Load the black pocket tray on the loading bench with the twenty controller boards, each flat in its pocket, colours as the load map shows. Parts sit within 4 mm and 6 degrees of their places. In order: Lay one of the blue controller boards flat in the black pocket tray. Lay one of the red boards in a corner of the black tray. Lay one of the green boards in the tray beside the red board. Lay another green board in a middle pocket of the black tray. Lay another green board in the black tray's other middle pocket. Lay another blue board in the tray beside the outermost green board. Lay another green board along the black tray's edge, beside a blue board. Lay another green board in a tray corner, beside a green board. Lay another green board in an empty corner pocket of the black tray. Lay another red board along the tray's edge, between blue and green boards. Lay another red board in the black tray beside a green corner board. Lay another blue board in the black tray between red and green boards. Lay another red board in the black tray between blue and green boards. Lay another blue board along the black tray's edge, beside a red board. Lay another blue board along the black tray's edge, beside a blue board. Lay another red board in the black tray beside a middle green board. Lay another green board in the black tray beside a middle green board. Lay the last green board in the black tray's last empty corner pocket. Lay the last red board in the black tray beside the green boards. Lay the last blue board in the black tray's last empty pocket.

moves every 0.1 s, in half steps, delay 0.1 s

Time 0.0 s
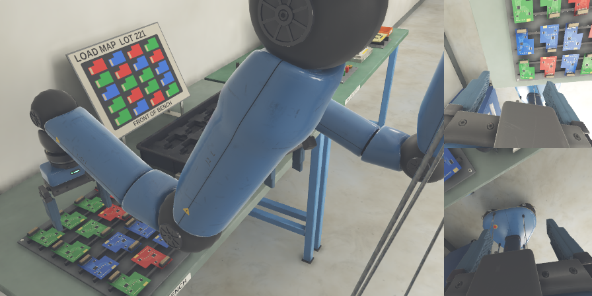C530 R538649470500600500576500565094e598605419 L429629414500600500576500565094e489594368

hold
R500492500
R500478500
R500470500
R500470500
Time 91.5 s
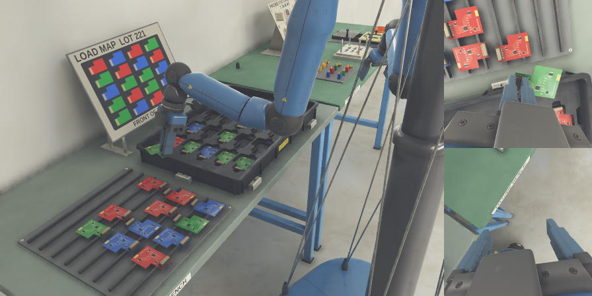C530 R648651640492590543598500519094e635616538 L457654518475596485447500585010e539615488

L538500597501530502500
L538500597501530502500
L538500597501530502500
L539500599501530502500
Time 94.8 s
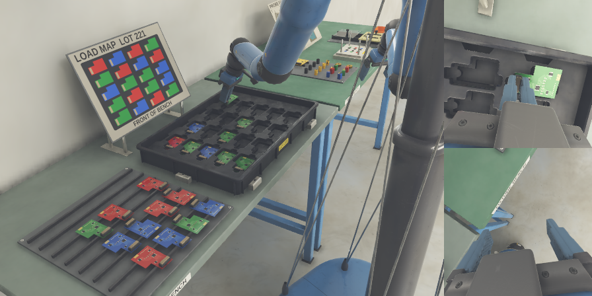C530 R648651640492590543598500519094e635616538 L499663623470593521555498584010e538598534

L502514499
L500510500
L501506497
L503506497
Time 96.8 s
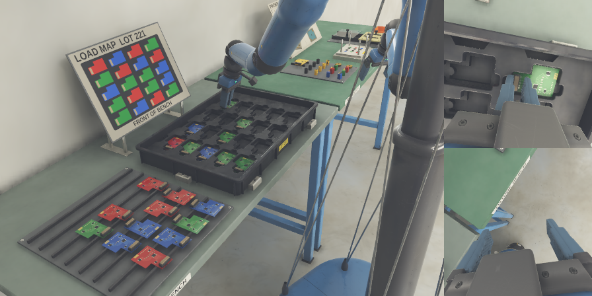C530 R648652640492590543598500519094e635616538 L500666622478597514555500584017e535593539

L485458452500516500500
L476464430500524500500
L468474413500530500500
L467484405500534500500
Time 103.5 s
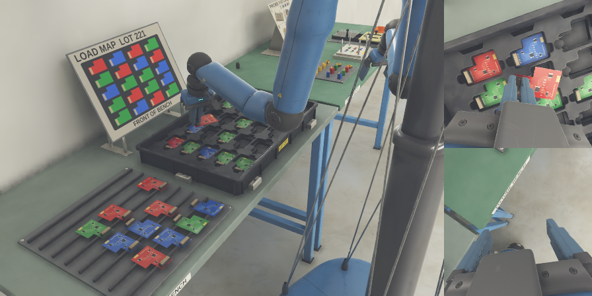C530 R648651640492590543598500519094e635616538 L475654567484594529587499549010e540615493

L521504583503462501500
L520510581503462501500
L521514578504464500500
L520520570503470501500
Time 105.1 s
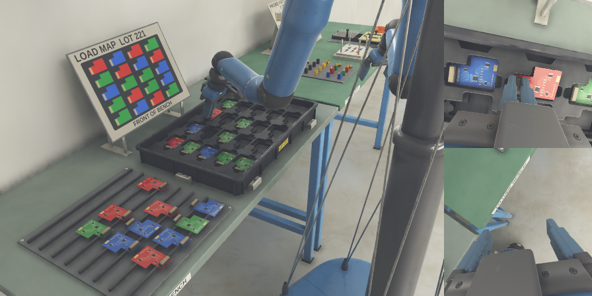C530 R648652640492590543598500519094e635616538 L483666598470593521554499584010e536609514

L505508498499500498500
L502510499492500491500
L498514501486500482510
L497510499490502487507
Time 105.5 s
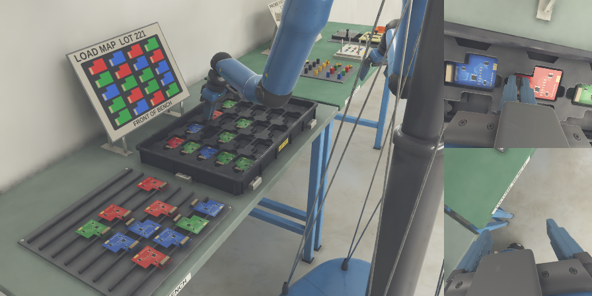C530 R648651639491590543598500519094e635616538 L484668597474595517554499584010e535608515

hold
L500498500500500500500
hold
hold
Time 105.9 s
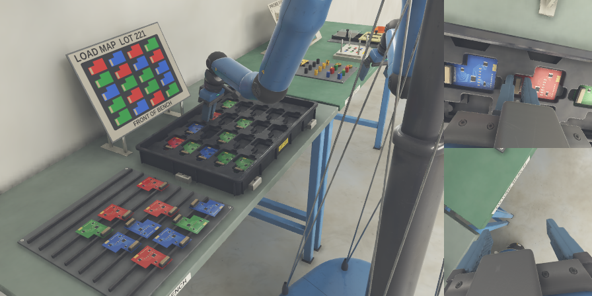C530 R648652640492590543598500519094e635616538 L483669597478597514554500584017e533606518

hold
hold
L500500500
hold
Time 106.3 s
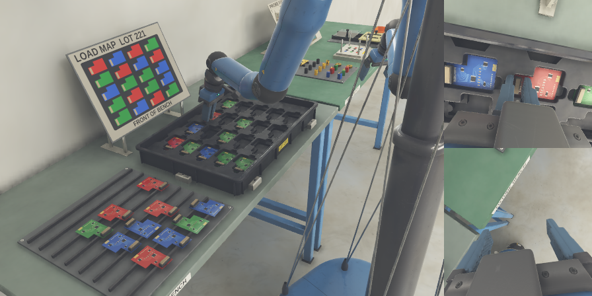C530 R648652640492590543598500519094e635616538 L483669597478596515554500584017e533606518

hold
L500484500
L498468496500498500508
L493460479500490500500
L485458456500480500500
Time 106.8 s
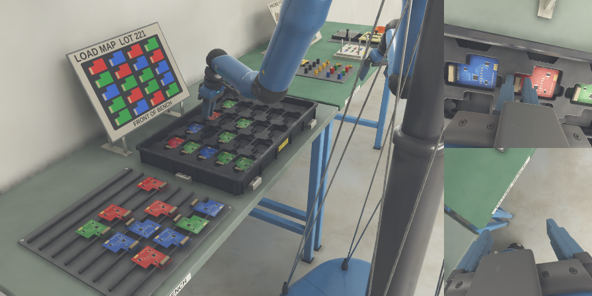C530 R648651640492590543598500519094e635616538 L483666597478596515554500584017e533606518

L479464437500472500500
L473474424498468501500
L472482421497466499500
L474488422499464498500
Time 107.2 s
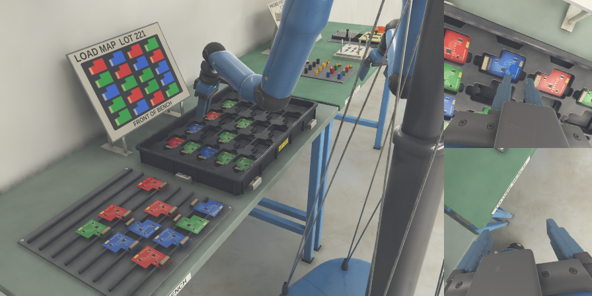C530 R648652640491590543598500519094e635616538 L479658584475596510537500593025e535610511

L474494422500464500500
L474498420498464501500
L474500422498464501500
L474500422500464500500
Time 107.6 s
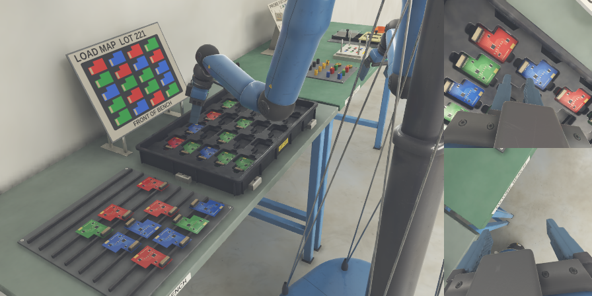C530 R648652640491590543598500519094e635616538 L473656567474597503510500600025e536612502

L476500421500466500500
L474500422500466500500
L474500422498464501500
L476500421498464501500
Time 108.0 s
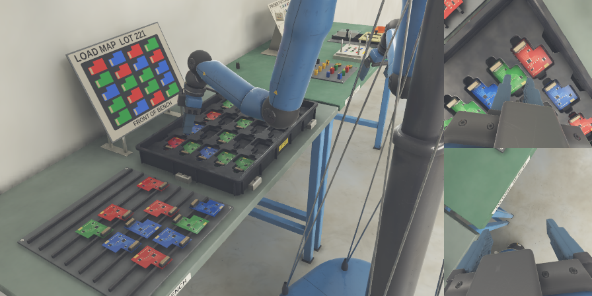C530 R648651640491590543598500519094e635616538 L468656549475597496483499599025e538614496

L477500423500466500500
L477498423500466500500
L478500420498464501500
L476500421498464501500
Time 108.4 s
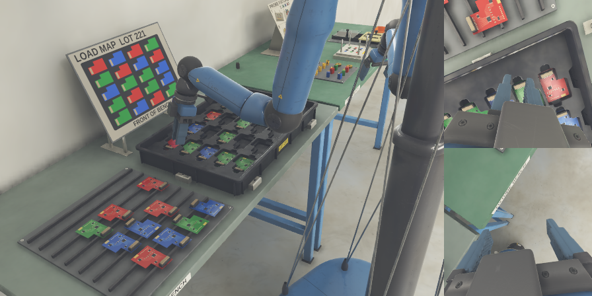C530 R648652640491590543598500519094e635616538 L463656532477597490457499590025e539615491

L477500423500464500500
L477500423500464500500
L477510423498466501500
L478522425498466501500
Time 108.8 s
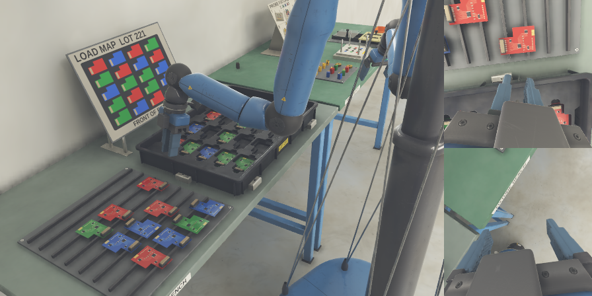C530 R648651640491590543598500519094e635616538 L458656514480597484434499575025e539615488

L483536436500472500500
L487544451500478500500
L493540470498486501500
L495528485498492501500
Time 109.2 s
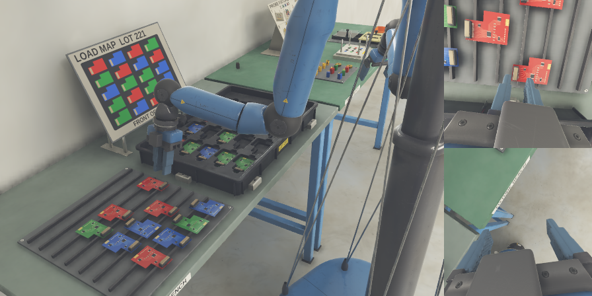C530 R648651640491590543598500519094e635616538 L454664500485597480419500559025e538615486

L498514495
L499504498
hold
hold
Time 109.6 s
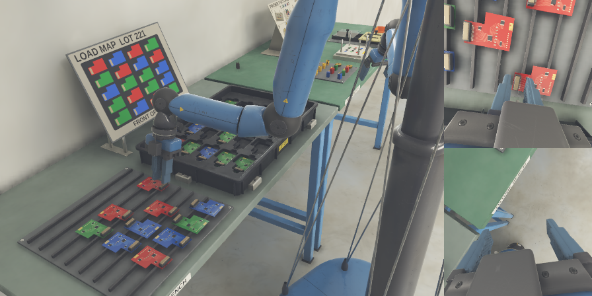C530 R648652640492590543598500519094e635616538 L453668498485597478417500556025e537615486

L500512500
L500524500500502500500
L501522502
L500514500
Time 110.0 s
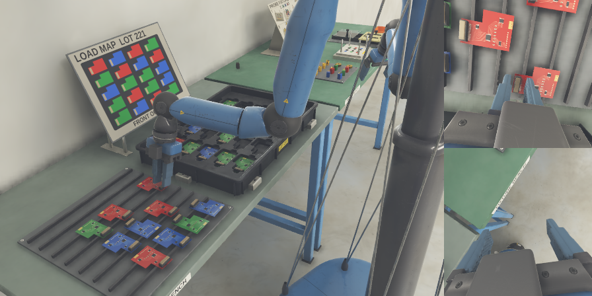C530 R648651640492590543598500519094e635616538 L453671498485597478417500556025e538615486

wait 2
L500498500500500500475
hold
L500500500
hold
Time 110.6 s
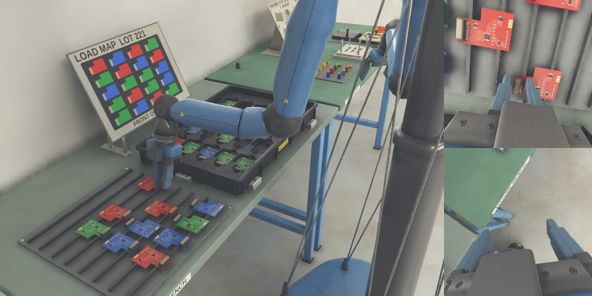C530 R648651640492590543598500519094e635616538 L453672498485597478417500556025e538615486

hold
hold
hold
hold
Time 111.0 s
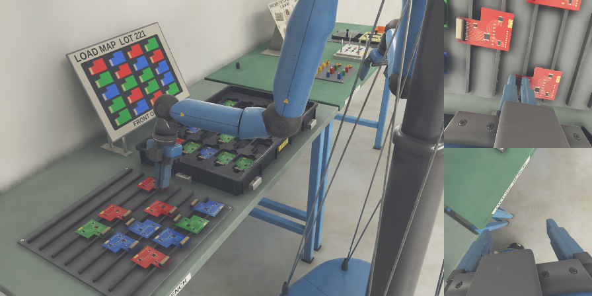C530 R648651640492590543598500519094e635616538 L453672498485597478417500556010e538615486

L500484500
L501466502
L507448510500504500500
L512434523500508500500
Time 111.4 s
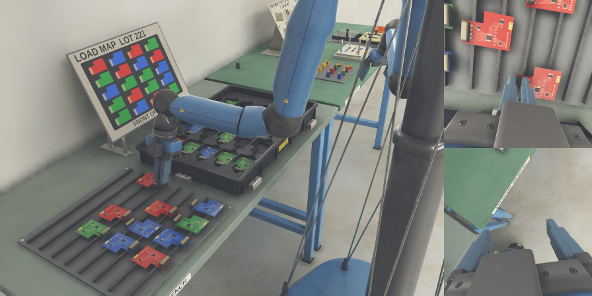C530 R648651640492590543598500519094e635616538 L453667498485597479418500557010e538615486

L525438548498518501500
L535450570498528501500
L543470584498532501500
L547490591498536501500
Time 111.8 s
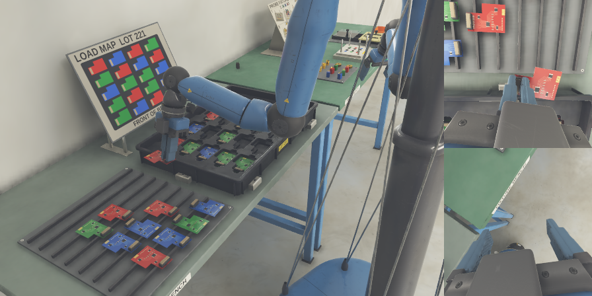C530 R648651640492590543598500519094e635616538 L459655510480596480428499569010e540616487

L548500595500536500500
L548500595501536502500
L547500593501538502500
L549502592501538502500
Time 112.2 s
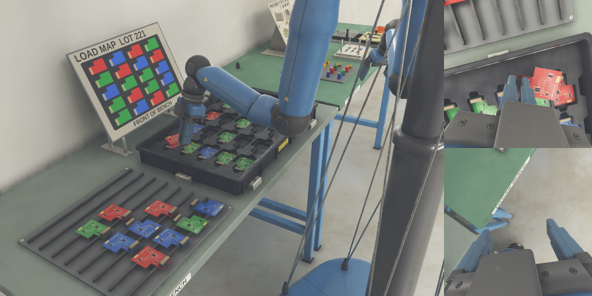C530 R648651640492590543598500519094e635616538 L470654531474596485450500587010e543616488

L548500595501536502500
L548500595501536502500
L551500596501536502500
L551500596501536502500
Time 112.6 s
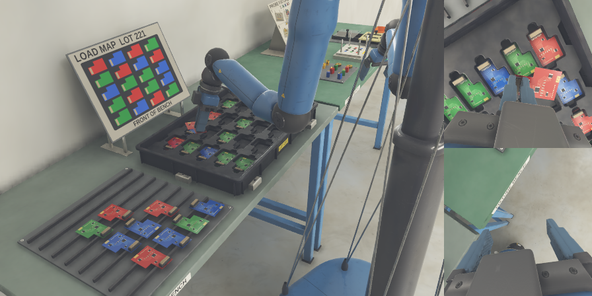C530 R648651640492590543598500519094e635616538 L480654552470595493476499597010e544616492

L548502595501538502500
L548502595501538502500
L550504594501536502500
L550504594501536502500
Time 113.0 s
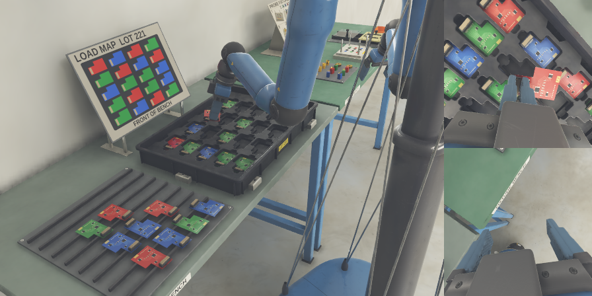C530 R648651640492590543598500519094e635616538 L491655573467594502504500600010e544614499

L551508596503536501500
L553512595503536501500
L552516593503536501500
L550518589503536501500
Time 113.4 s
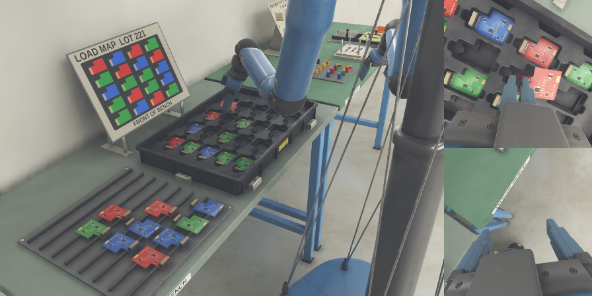C530 R648651640492590543598500519094e635616538 L503657594467594511531499595010e544612509

L544520579503532501500
L535522565503526501500
L525520548503518501500
L517514530502512499500
